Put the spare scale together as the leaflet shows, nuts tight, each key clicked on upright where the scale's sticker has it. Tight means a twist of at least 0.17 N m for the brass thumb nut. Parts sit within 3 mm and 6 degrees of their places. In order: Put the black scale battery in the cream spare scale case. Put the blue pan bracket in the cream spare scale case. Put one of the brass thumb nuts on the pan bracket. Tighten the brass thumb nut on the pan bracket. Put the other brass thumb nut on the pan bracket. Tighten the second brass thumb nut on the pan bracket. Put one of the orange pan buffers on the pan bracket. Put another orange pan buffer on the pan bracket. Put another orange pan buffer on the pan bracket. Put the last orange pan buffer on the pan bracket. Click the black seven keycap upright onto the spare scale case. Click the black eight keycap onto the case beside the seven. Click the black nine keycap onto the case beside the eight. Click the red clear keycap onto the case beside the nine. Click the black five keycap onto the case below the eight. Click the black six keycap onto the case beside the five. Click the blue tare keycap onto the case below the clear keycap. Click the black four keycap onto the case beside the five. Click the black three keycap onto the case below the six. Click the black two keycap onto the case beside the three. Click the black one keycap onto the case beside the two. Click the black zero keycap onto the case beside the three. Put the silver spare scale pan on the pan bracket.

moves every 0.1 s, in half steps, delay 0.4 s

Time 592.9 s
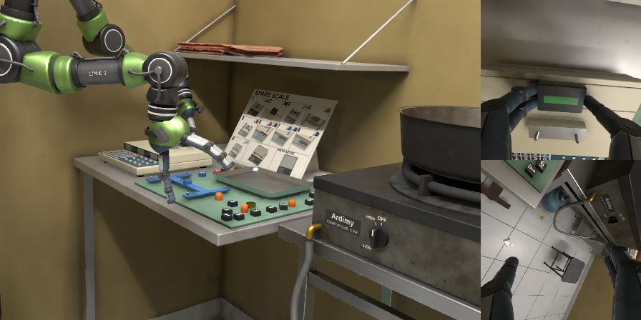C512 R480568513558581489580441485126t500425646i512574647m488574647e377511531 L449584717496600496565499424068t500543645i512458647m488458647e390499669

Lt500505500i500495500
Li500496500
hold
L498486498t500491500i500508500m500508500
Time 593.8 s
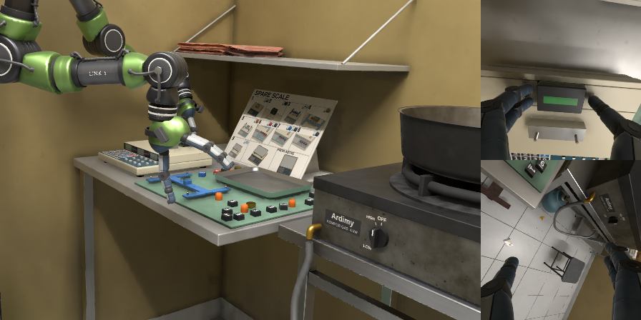C512 R480568513558581489580441485126t500425646i512574647m488574647e377511532 L449584717496600496565500424081t500549645i512451647m488451647e390499668

L524480340t500499500i500504500m500504500
L524488324504500500500t500495499i500505499m500504499
L525496316504500499500t500497500i500504500m500504500
L526502312i500505500m500505500
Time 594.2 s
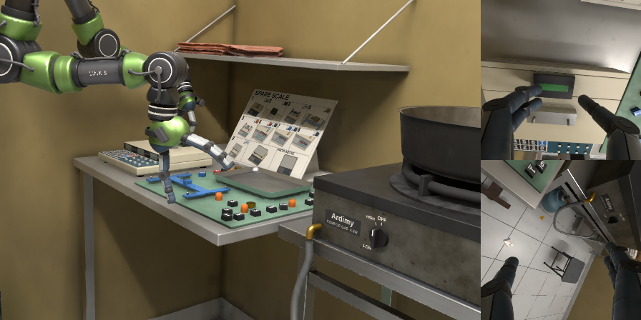C512 R480568513558581489580441485126t500425646i512574647m488574647e377511532 L450577711496600496565500424050t500533645i512466647m488466647e386503662

L526510310502500498500t500498500i500503500m500503500
L526514308502500498500t500490497i500508498m500508498
L526520310502502498500t500497499i500503499m500502499
L524524311502502498500t500493498i500506498m500506498
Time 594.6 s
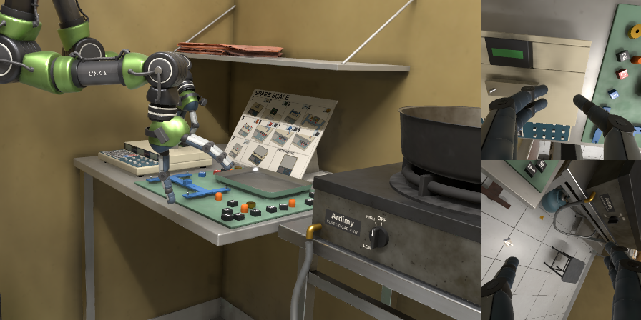C512 R480568513558581489580441485126t500425646i512574647m488574647e377511531 L455575683496600499565502424035t500526645i512474647m488474647e377512641

L523528319502502498500t500505502i500498501m500497501
L523530330502500498500
L518530355502500498500t500505502
L512530387
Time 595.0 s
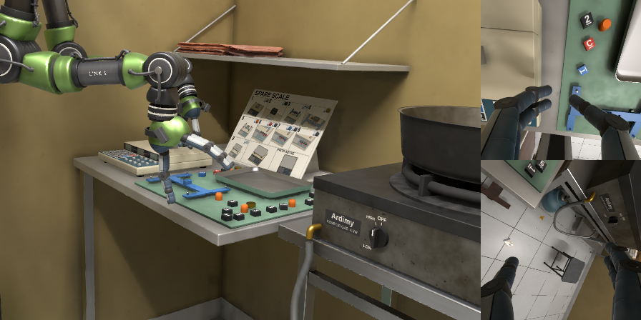C512 R480568513558581489580441485126t500425646i512574647m488574647e377511531 L459577653496600502565504424023t500520644i512479646m488479645e370514632

L508528422
L502524454
L499520476
L497518490
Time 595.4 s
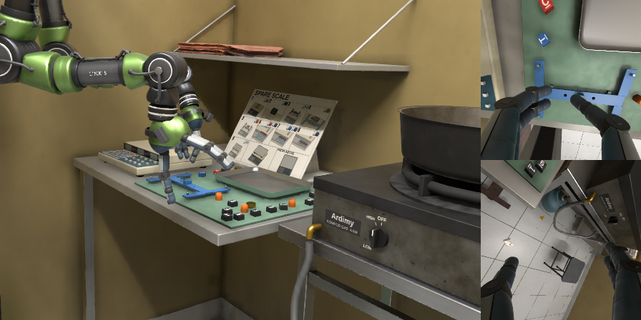C512 R480568513558581489580441485126t500425646i512574647m488574647e377511531 L463581630496600503564505424029t500523645i512478646m488477646e369514629

L499514496
L498510498
hold
L498502498
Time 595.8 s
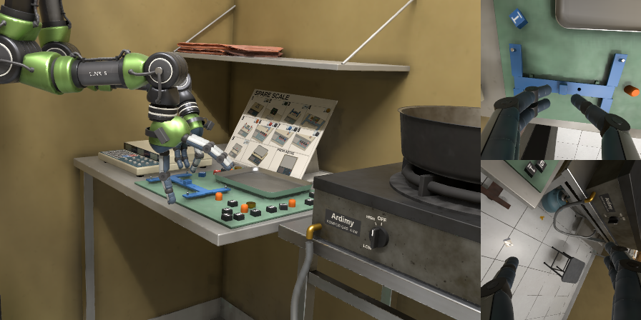C512 R480568513558581489580441485126t500425646i512574647m488574647e377511531 L464586621496600504564505424030t500524646i512478646m488477646e369514628

hold
hold
hold
hold
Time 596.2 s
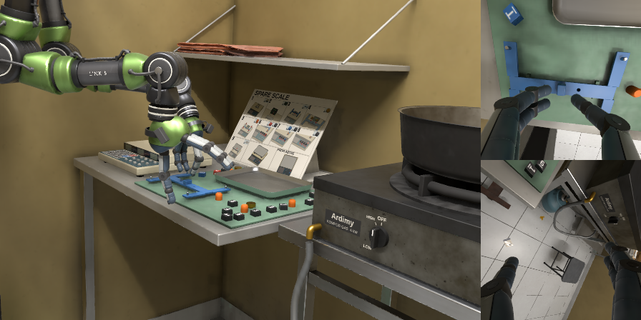C512 R480568513558581489580441485126t500425646i512574647m488574647e377511531 L464588620496600503564505423030t500524646i512478646m488477646e370514628

hold
L498500504
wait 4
L496514501502500500500
L496530501502502500500
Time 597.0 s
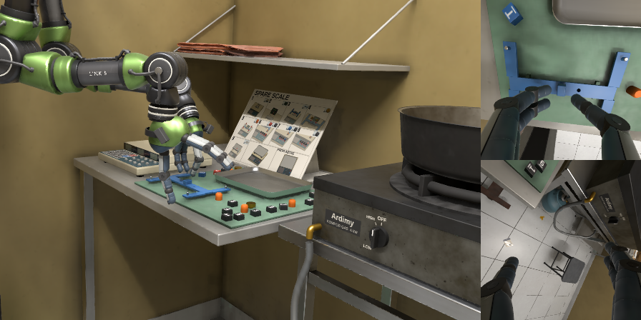C512 R480568513558581489580441485126t500425646i512574647m488574647e377511531 L464588620496600503564505423030t500524646i512478646m488477646e370514628

L496536503
L498532502
L498522502
L498514500
L500508500
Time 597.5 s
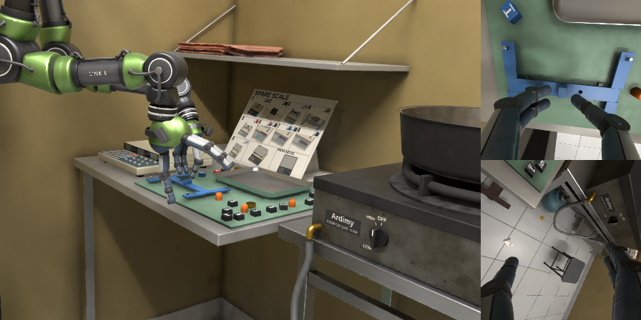C512 R480568513558581489580441485126t500425646i512574647m488574647e377511531 L464591620496600504564506423030t500524646i512478646m488477646e370514628

L500506500
hold
hold
hold
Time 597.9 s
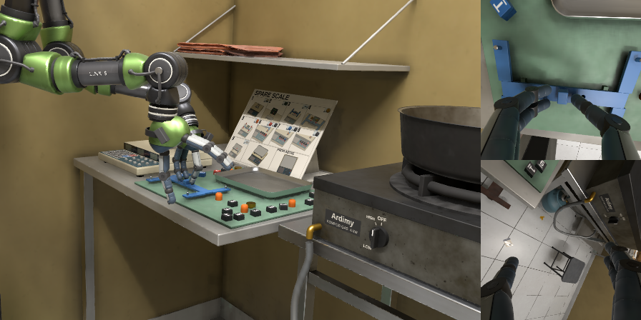C512 R480568513558581489580441485126t500425646i512574647m488574647e377511531 L464594621496600504564506423030t500524646i512478646m488477646e371514628

Lt500495500i500505500m500504500
hold
Lt500495500i500505500m500505500
Lt500495500i500505500m500505500
Lt500495500i500505500m500504500
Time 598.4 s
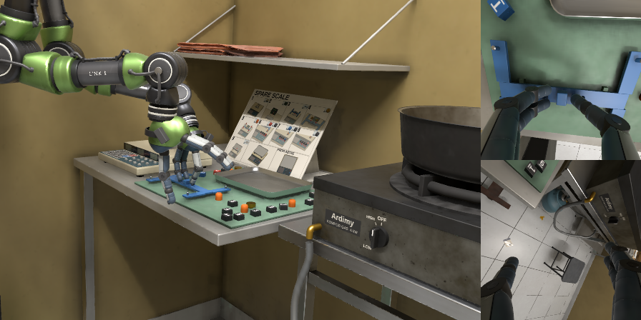C512 R480568513558581489580441485126t500425646i512574647m488574647e377511531 L464595620497600504563505423028t500523645i512478647m488477646e372514628

Lt500495500i500505500m500505500
Lt500501500i500505500m500505500
Li500501500m500505500
Lt500497499i500502499m500501499
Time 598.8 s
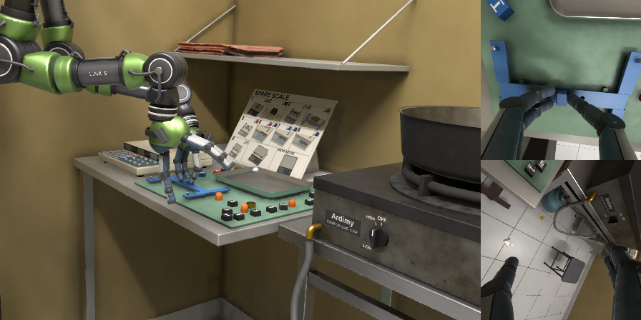C512 R480568513558581489580441485126t500425646i512574647m488574647e377511531 L464595621496600504564505423016t500517645i512485647m488483646e372514628

Lt500492498i500505498m500503499
Lt500487496i500508497m500506498
Lt500487495i500509497m500508497
Li500510496
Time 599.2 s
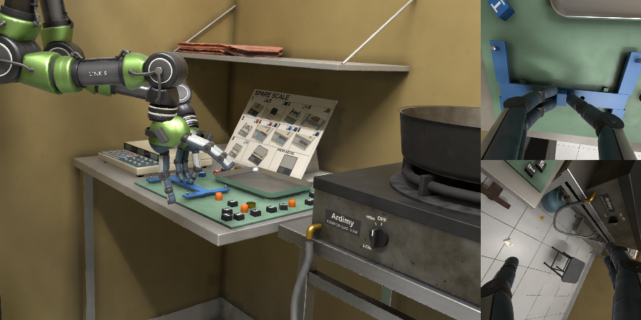C512 R480568513558581489580441485126t500425646i512574647m488574647e377511531 L464595621496600504564505423013t500517645i512487647m488486647e372514628

hold
Lm500509497
L496486500
L496464501
L495446511
L492438529
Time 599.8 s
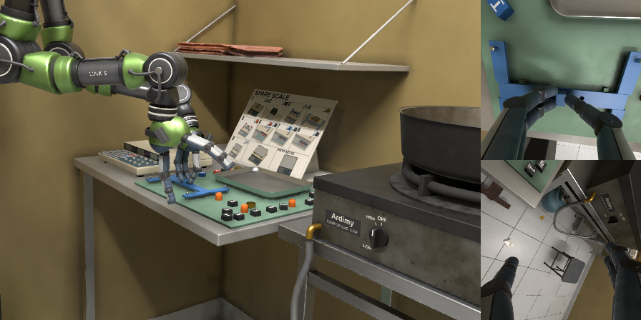C512 R480568513558581489580441485126t500425646i512574647m488574647e377511531 L464595621496600504563506423011t500514645i512487647m488486646e372514628

L481442554
L472446581
L463452606
L454456625502500500500
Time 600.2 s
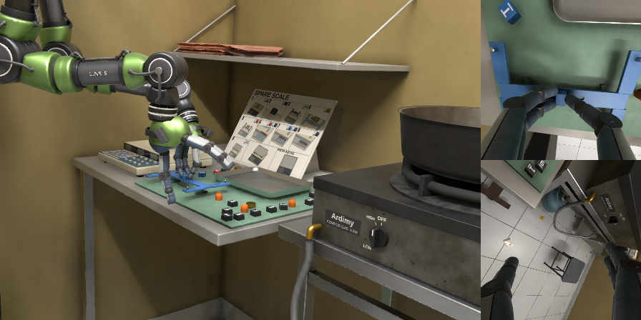C512 R480568513558581489580441485126t500425646i512574647m488574647e377511531 L463589622496600504563505423011t500514645i512487647m488486647e369514628

L447460636
L446460642
L444462642
L444464642502498500500
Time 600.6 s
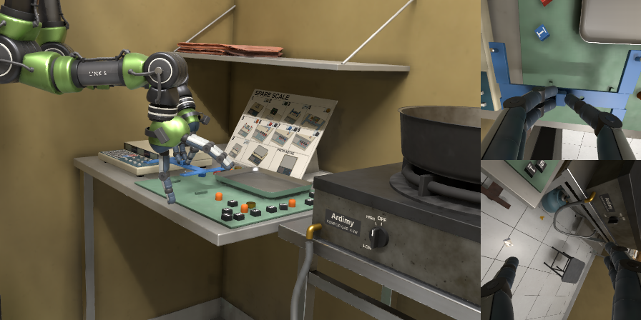C512 R480568513558581489580441485126t500425646i512574647m488574647e377511531 L459582634497600504564505423011t500514645i512487647m488486647e366514629

L446466642
L450470645
L455472648
L457472654
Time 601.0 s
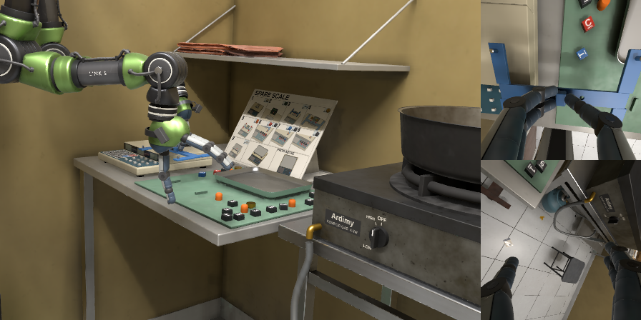C512 R480568513558581489580441485126t500425646i512574647m488574647e377511531 L450576658497600504564505423011t500514645i512487647m488486647e363514630

L457476650500500502500
L456482640
L459494620
L466506595
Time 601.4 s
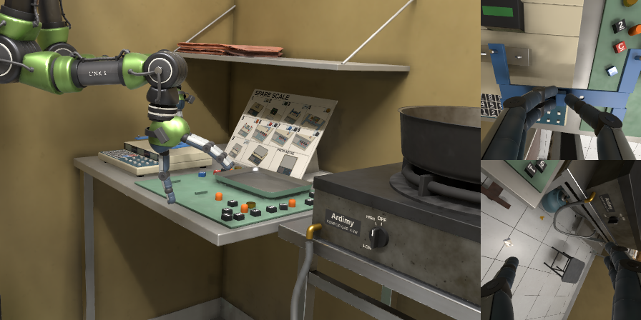C512 R480568513558581489580441485126t500425646i512574647m488574647e377511531 L444572677497600504564505424011t500514645i512487647m488486647e365514633

L476514565
L485518536
L492516517
L496514503
